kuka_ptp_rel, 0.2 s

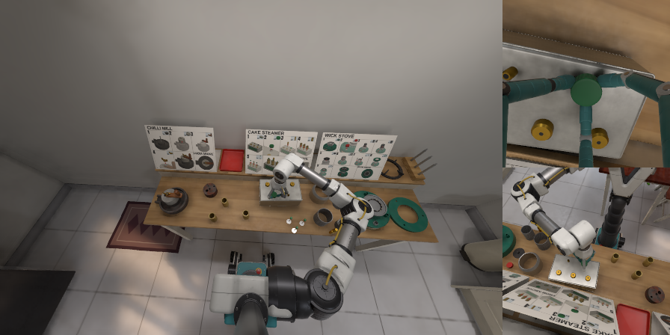R joints 73 43 -72 102 -102 96 161, 490 -120 119, 1 3 -100, 25 97 3, 29, tips 0 -20 198, 18 10 198, -19 10 198. Torso joints 366. Base. Camera 72 -4 1078, 54 3 -84, 5 -100 0

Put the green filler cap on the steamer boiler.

GRIP(35.2)
SET_thumb({thumb_x 1.0, thumb_y -26.0, thumb_z 7.1})
SET_index({index_x 36.4, index_y 16.3, index_z 14.5})
SET_middle({middle_x -40.3, middle_y 23.6, middle_z 19.5})
